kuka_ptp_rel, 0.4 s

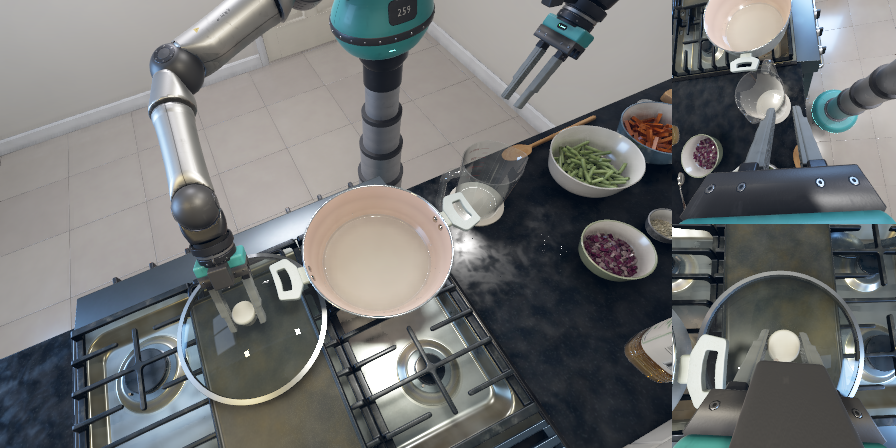R joints 34 77 -45 77 80 -44 3, 467 -519 98, 55 -6 -84, -12 -99 -1, 43. L joints 82 71 -78 127 -72 64 -40, 330 112 236, 6 -57 -82, -100 0 -7, 25. Torso joints 380. Camera 733 -397 720, -52 14 -84, 40 91 -9

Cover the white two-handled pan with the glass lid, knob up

R: PTP_REL {A1 0.68, A2 1.05, A3 3.26, A4 -10.71, A5 10.95, A6 -3.25, A7 -16.22}
R: GRIP(32.9)
L: PTP_REL {A1 -0.02, A2 0.02, A3 -0.01, A4 -0.01, A5 0.01, A6 -0.01, A7 -0.05}
